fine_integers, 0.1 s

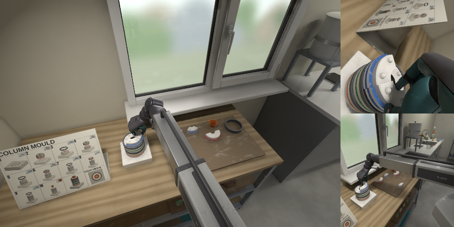R 514 609 176, 19 5 -98, -57 82 -7, 6, tips 15 27 122, 16 65 123, 7 32 70, -8 29 64, -17 31 57. Base. Camera 30 207 883, 68 29 -68, 40 -92 0
51396,60899,17589,-8841,28035,-168,644,1504,2715,12192,1584,6517,12268,685,3202,7035,-767,2864,6431,-1669,3081,5652,0,0,0

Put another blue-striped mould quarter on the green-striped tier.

51374,60886,17173,-8842,28024,-167,0,1654,3465,11992,1584,6117,12218,675,3214,7083,-809,2856,6328,-1603,3084,5768,-4,11,-1
